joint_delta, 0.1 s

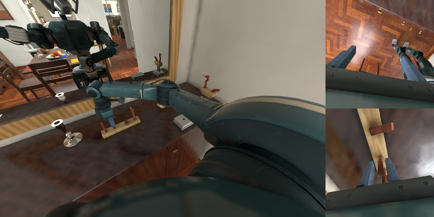R joints 75 16 -79 62 74 -89 -38, 571 -99 71, 0 1 -100, -99 14 0, 27. L joints 99 -6 75 111 76 102 73, 288 500 274, 0 0 -100, 0 -100 0, 110. Torso joints 510. Base. Head -41 42. Camera 93 -54 525, 56 -48 -67, -65 -76 0

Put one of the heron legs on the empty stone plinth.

R501500500501501499496475 E500500
